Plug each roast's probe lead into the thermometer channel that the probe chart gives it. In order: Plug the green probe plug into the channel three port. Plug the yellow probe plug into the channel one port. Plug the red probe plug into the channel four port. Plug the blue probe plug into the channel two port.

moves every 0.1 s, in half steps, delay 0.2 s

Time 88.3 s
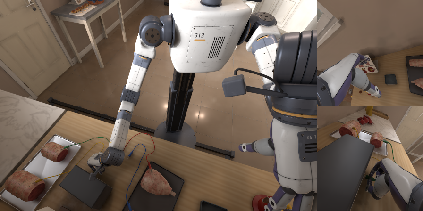C553 R421703296485595472413500548000t517535606i519555608m507544564r490543557l479542552e463649379 L548576264500600500492500600096t515512623i521394624m504394625r487393622l472396602e597583323

R494498492
R494498490i504481486m500500499
R494498492
R494498490
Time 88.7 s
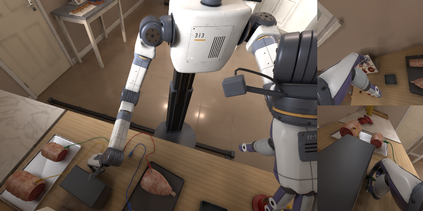C553 R421703296485595472413500548000t517535606i519555608m507545563r489543556l478542551e463648378 L548576264500600500492500600096t515512623i521394624m504394625r487393622l472396602e597583323

R494498490
R493498488
R493498488
R491498488
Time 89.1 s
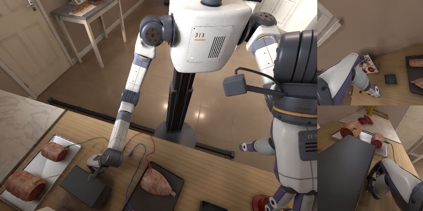C553 R420703295485595472413500549000t516535606i519555608m506545563r489543556l478542551e463648377 L548576264500600500492500600096t515512623i521394624m504394625r487393622l472396602e597583323

R494500490
R494498490
R492498490
R491498488
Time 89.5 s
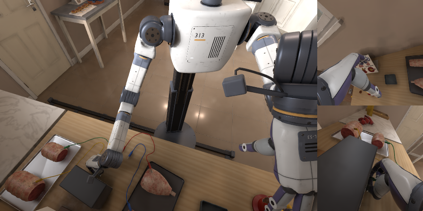C553 R420703294485595472413500549000t516535606i519555608m506545563r489543556l478542551e463648376 L548576264500600500492500600096t515512623i521394624m504394625r487393622l472396602e597583323

R491498486
R491500486
hold
hold
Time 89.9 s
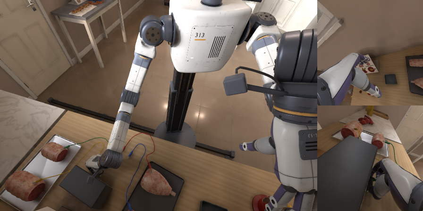C553 R420703294485595472413500549000t515535606i519555608m506545563r489543556l478542551e463648376 L548576264500600500492500600096t515512623i521394624m504394625r487393622l472396602e597583323

R494498492t503510495i502489494
R498498498t500499500i500499500
Rt500498500i500502500
R498498498t500496500i499504500
R500488500t500492499i498511499m500499503r500499502l500499501e490496502
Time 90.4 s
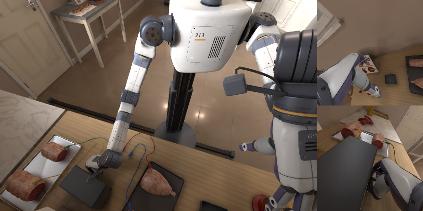C553 R420703294485595472413500549001t515534606i519556609m506545563r489543556l478542551e463648376 L548576264500600500492500600096t515512623i521394624m504394625r487393622l472396602e597583323

R502476506t501491500m500499506r500499504l500499504
R507468520t502497500i499506499l500499503
R512468534500498500500t502501501i500501500m500500506r500499506l501499505
R505476556498496500500m500500506l501499504
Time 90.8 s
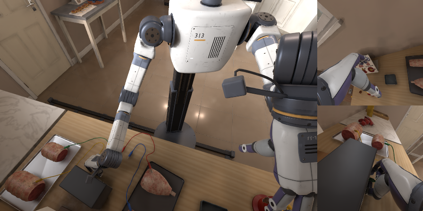C553 R420699295485595472413500548015t516525606i517566608m506544568r490542560l478540554e461648378 L548576263500600500492500600096t515512623i521394624m504394625r487393622l472396602e597583323

R495486572498494500500r500499505l501499504
R487504577498492500500r500500502
R485522569498492500500r500500502e485496577
R488534553500494500500e489496557
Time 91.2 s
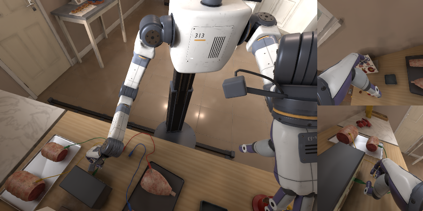C553 R420695306486594471411501545012t517528606i517566608m506544573r490540565l479539559e459649394 L548576263500600500492500600096t515512623i521394624m504394625r487393622l472396602e597583323

R493534532500496502500m500500501
R497528516500496502500
R500518508
R500508504500498500500
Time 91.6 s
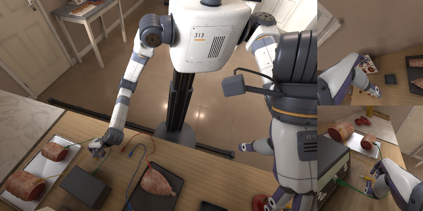C553 R418702316486594469409500541012t517528606i517566608m506544574r490540566l479539559e458649403 L548576263500600500492500600096t515512623i521394624m504394625r487393622l472396602e597583323

hold
hold
hold
hold
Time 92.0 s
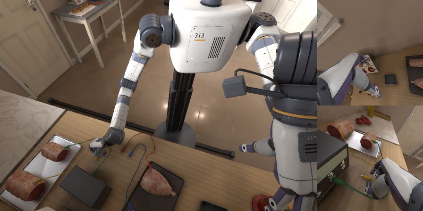C553 R418703317486594469408500540012t517528606i517566608m506544574r490540566l479539559e458649404 L548576264500600500492500600096t515512623i521394624m504394625r487393622l472396602e597583323

R488520497
R478540497498500500500
R480544497
R490534500
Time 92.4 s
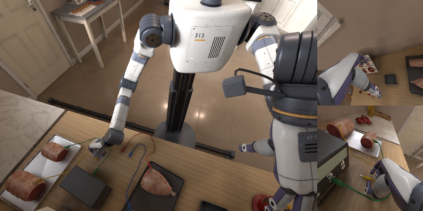C553 R416707316486594469409500540012t517528606i517566608m506544574r490540566l479539559e458649403 L548576263500600500492500600096t515512623i521394624m504394625r487393622l472396602e597583323

R498524500
R500514502
R500506502
hold
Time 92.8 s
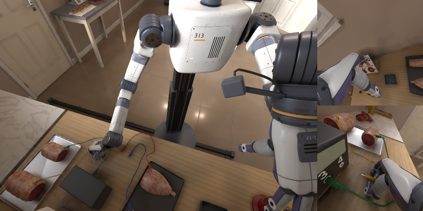C553 R415713316486594468408500540012t517528606i517566608m506544574r490540566l479539559e459649401 L548576263500600500492500600096t515512623i521394624m504394625r487393622l472396602e597583323

hold
Rt500505500i501495500
hold
Ri500495500
Ri500495500
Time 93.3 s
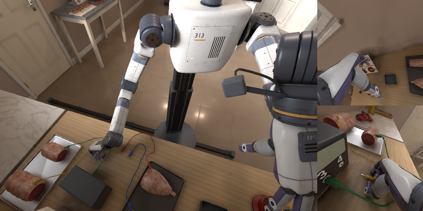C553 R415713316486594468408500540006t518532606i518562608m506544574r490540566l479539559e459649402 L548576264500600500492500600096t515512623i521394624m504394625r487393622l472396602e597583323

Ri500495500
Rt500502500i501495500
Rt500503500i501495500
Rt500500499i500499500
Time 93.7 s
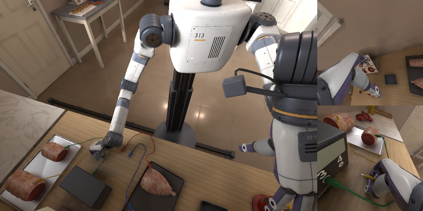C553 R414713317486594468409500540003t518533606i518557608m507544574r490540566l479539559e459649402 L548576264500600500492500600096t515512623i521394624m504394625r487393622l472396602e597583323

Rt500502498i500498498m500500498r500500499l500500499
Rt500505497i501496497m500500497r500500497l501500497
Ri501495497m500500497
R502492500i501496498m500500497r500500497
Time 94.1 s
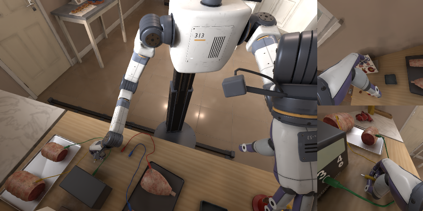C553 R414713317486594468409500540001t518534605i519556607m507544573r490540565l479539558e459649402 L548576263500600500492500600096t515512623i521394624m504394625r487393622l472396602e597583323

R500482500t500502499m500500497r500500497l501500498
R498470500t500501500i500498500m500500497l500500498e486492507
R500462498t500499500m500500497r500500497l500500498
R512454491500502500500i500498499m500500497r500501498l500501499
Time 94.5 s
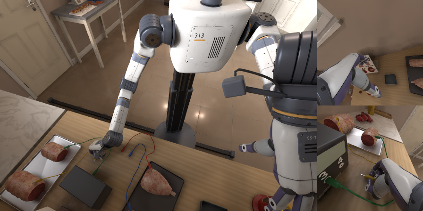C553 R415709317486594468409500540001t518534606i519557608m507544569r490540561l479539555e458649402 L548576263500600500492500600096t515512623i521394624m504394625r487393622l472396602e597583323

R527452481502504500500t500502499i500496498
R555460468502506500500
R576474459502506498500t500504499r500501499
R588486452500506498500i501496498l500501499e542516450
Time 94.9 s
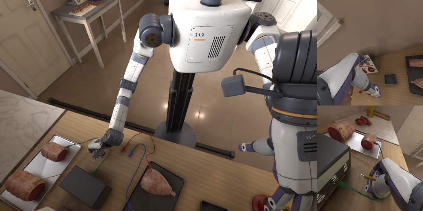C553 R420700313486594469410500543001t518534606i519556608m507544566r490541560l479540554e459649400 L548576264500600500492500600096t515512623i521394624m504394625r487393622l472396602e597583323

R588496452502506500500t500503499i500497499e544514444
R582504456502506500500e546512446
R572508459502506500500e546508448
R549514466500506500500i501497498m500500501l500500501
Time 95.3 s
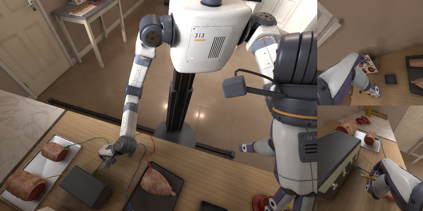C553 R438699303485594471412500547001t518534606i518556608m507544566r490542559l478541553e469652389 L548576263500600500492500600096t515512623i521394624m504394625r487393622l472396602e597583323

R527520471
R507518482500502498500
R498512490
R496504496
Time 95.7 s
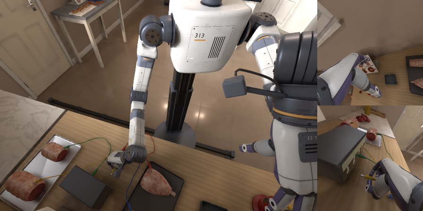C553 R445702297484595472413500550001t517534606i519556608m507544567r490542559l478541554e474653381 L548576263500600500492500600096t515512623i521394624m504394625r487393622l472396602e597583323

hold
hold
hold
hold
hold
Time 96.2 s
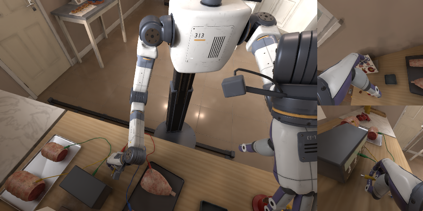C553 R445703297485595472413501550001t517534606i519556608m507544567r490542559l478541554e474652381 L548576263500600500492500600096t515512623i521394624m504394625r487393622l472396602e597583323

R493502486500504502500
R489502472500508502500
R486502465
R487502469502504500500
R487500477
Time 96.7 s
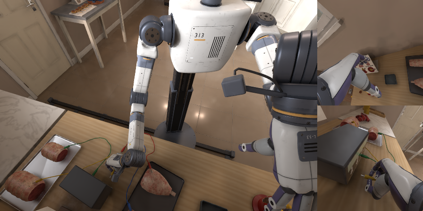C553 R443703293483595472415500552001t517534606i519556608m507544567r490542559l478541554e475651375 L548576264500600500492500600096t515512623i521394624m504394625r487393622l472396602e597583323

R489498482500502500500
R489500484
R491500486
R496500490
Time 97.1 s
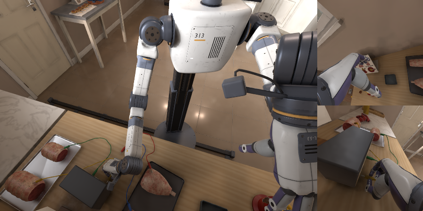C553 R440703288482595473416500554001t517534606i519556608m507544567r490542559l478541554e475649370 L548576263500600500492500600096t515512623i521394624m504394625r487393622l472396602e597583323

hold
Rt502503499i500496499
Ri500496498m500500499l501500499
Rt503505498i501495498m500500498r500501499
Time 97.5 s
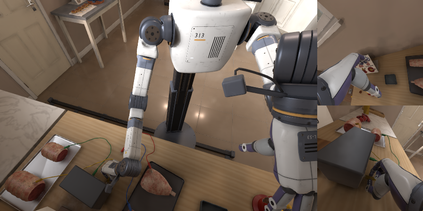C553 R440703287482595473416500554001t517534606i519556608m507544567r490542559l478541554e475649369 L548576264500600500492500600096t515512623i521394624m504394625r487393622l472396602e597583323

Ri501495497m500500497r500501498l500501498
Rt502508496i501493496
R498500498t503514492i503487492m500501500
Rt503520488i504482488m500501500
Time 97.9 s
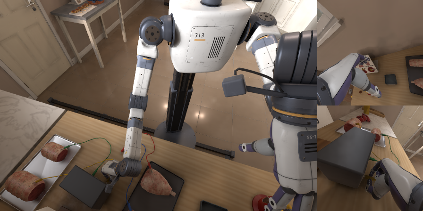C553 R440703287482595473416500554001t518534606i519556608m507544564r490543557l478542552e475649369 L548576264500600500492500600096t515512623i521394624m504394625r487393622l472396602e597583323

hold
Rt503521488i504482488m500500499r500500499
R496502498t503521487i504482487l500500499
R494502494m500500499
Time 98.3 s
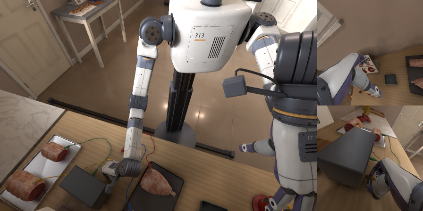C553 R440703287482595473416500554001t518535606i519555608m507545564r490543557l478542552e475649368 L548576263500600500492500600096t515512623i521394624m504394625r487393622l472396602e597583323

R494502492
R494500492
R494500492
R492500490
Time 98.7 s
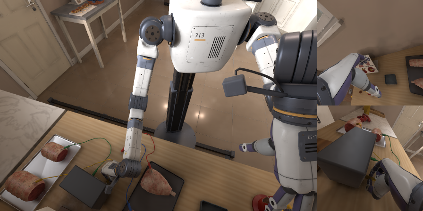C553 R440703286482595473416500554000t518535606i519555608m507545563r490543556l478542551e475649367 L548576264500600500492500600096t515512623i521394624m504394625r487393622l472396602e597583323

R491500488
R491500488
R493500488
R494500490
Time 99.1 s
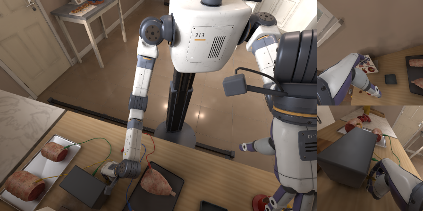C553 R439703285482595473416500554000t517535606i519555608m507545563r490543556l478542551e475648366 L548576264500600500492500600096t515512623i521394624m504394625r487393622l472396602e597583323

R494500490
R493500488
R491500486
hold
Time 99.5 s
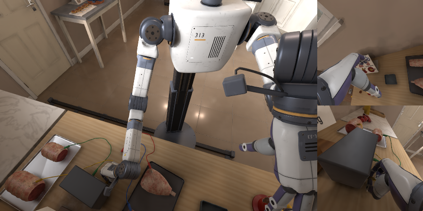C553 R439703285482595473416499554000t517535606i519555608m507545563r490543556l478542551e475648366 L548576264500600500492500600096t515512623i521394624m504394625r487393622l472396602e597583323

hold
hold
hold
R496500494t504516491i503485490
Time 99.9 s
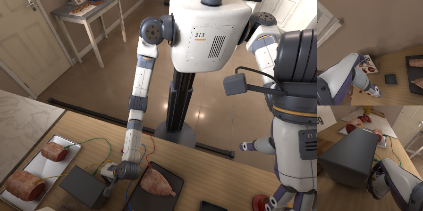C553 R439703284482595473416499554000t516535606i519555608m507545563r490543556l478542551e475648365 L548576264500600500492500600096t515512623i521394624m504394625r487393622l472396602e597583323

R498498498t502506497i501494497
R498498500t500499500i500501500
Rt500497500i500503500
R500488500t500495500i500505500
R502476506t500491500i498511499m500499505r500500503l501498502
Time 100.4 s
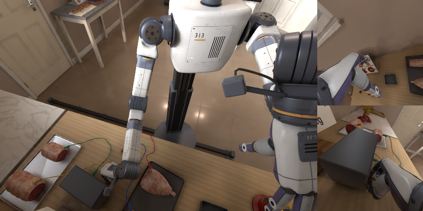C553 R439703284482595473416500554002t516534606i519556608m507545563r490543556l478542551e475648366 L548576263500600500492500600096t515512623i521394624m504394625r487393622l472396602e597583323

R509470520t501495501i499508500m500498507r500499504l500499503
R516470535t501499500m500498508r500498507l501498506e492512536
R522476553500498500500m499500506r500499504l500499503e493516556
R527484569r500500503l501498503e495520572
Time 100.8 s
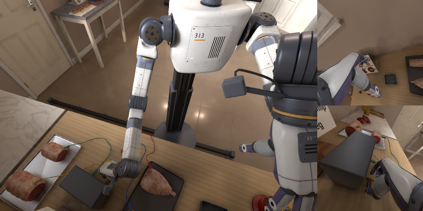C553 R440698287482595473416500554013t517527607i518566608m507543569r490542559l478541553e474650370 L548576263500600500492500600096t515512623i521394624m504394625r487393622l472396602e597583323

R528494583498498500500m500501502r500500502l501499503e500520584
R528498589498498502500i500499500e500516590
R526504591500496502500m500500501r500500502
R526512591r500500502
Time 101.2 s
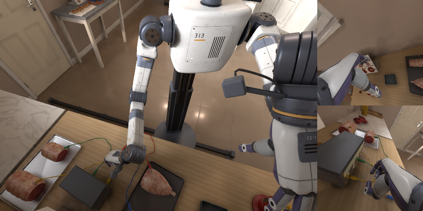C553 R445695302483594472415500552012t518528606i518566608m506544573r490541564l479538558e473653388 L548576263500600500492500600096t515512623i521394624m504394625r487393622l472396602e597583323

R526520583500498500500
R523526571500498500500r500499501
R516528553500498500500e501496556
R512528540500498500500
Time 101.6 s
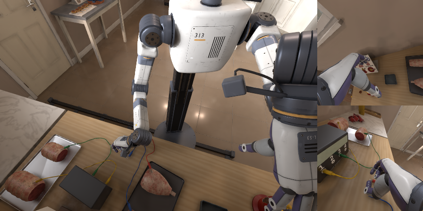C553 R451698320482594471414499551011t518528606i518566608m506543574r490541566l479539559e475654405 L548576264500600500492500600096t515512623i521394624m504394625r487393622l472396602e597583323

R507520524
R505512512
R502504504
hold
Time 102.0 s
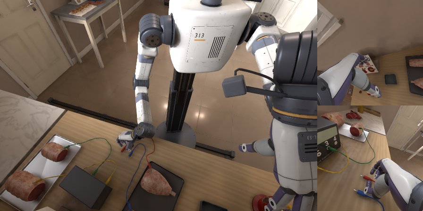C553 R453703328483594471413500550011t518528606i518566608m506543574r490540566l479539559e475653411 L548576263500600500492500600096t515512623i521394624m504394625r487393622l472396602e597583323

R500500500
hold
hold
R486522501498500500500
R474544499
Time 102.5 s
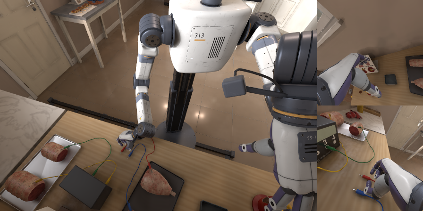C553 R454703328483594471413499550011t518528606i518566608m506543574r490540566l479539559e475653412 L548576263500600500492500600096t515512623i521394624m504394625r487393622l472396602e597583323

R478546501
R490534498
R498522500
R500514500
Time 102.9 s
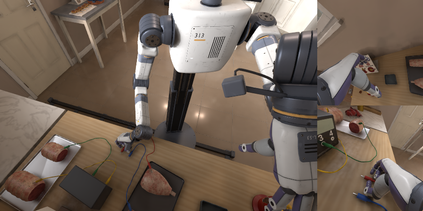C553 R450711328483594470413500550011t518528606i518566608m506543574r490540566l479539559e475653411 L548576263500600500492500600096t515512623i521394624m504394625r487393622l472396602e597583323

hold
hold
hold
Ri499501500
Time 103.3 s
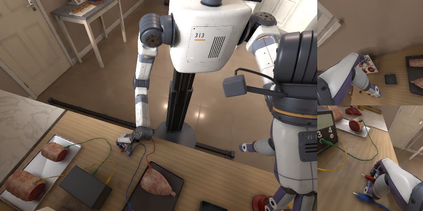C553 R450713328483594470413500550011t518528606i518565608m506543574r490540566l479539559e475654411 L548576264500600500492500600096t515512623i521394624m504394625r487393622l472396602e597583323

Rt500504501i500495500
hold
Rt500504500
Ri501495500
Rt500502500i501495500
Rt499502500i500495500
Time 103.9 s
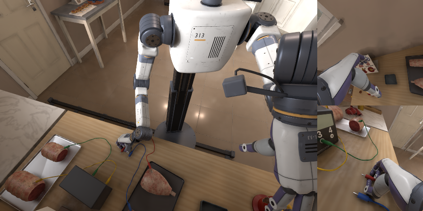C553 R450713328483594470413500549005t518532606i518561608m506543574r490540566l479539559e475654411 L548576264500600500492500600096t515512623i521394624m504394625r487393622l472396602e597583323

Rt499503500i500495500
Rt500500499i500499499
Rt500502498i500497498m500500498r500501498l500501499
Rt501505497i501495496m500500497r500500497l500500497
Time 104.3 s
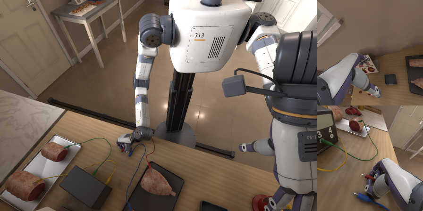C553 R450713328483594470413500550002t518534606i518557608m506543574r490540566l479539559e475654411 L548576264500600500492500600096t515512623i521394624m504394625r487393622l472396602e597583323

Ri501496498m500500497
R500494500t500505498i501494498m500500497r500500497l501500497
R500482500t500504499i501495499m500500497r500500497e490496502
R500470500t500503499m500500497l501501498
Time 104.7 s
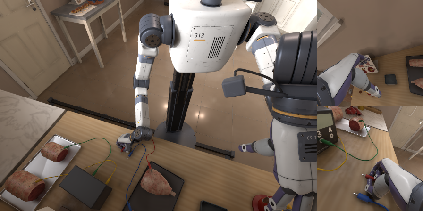C553 R450712328483594470413500549000t518535605i519556607m506543571r491540563l479539556e475654411 L548576263500600500492500600096t515512623i521394624m504394625r487393622l472396602e597583323

R500462500500500498500t500501500i500497499m500500497r499500497l500500498
R490456494498500494500m500500497l500501499
R471454487496500492500i500498498m500501498r500501498
R443460479495500488500m500501500r500502499l500501500
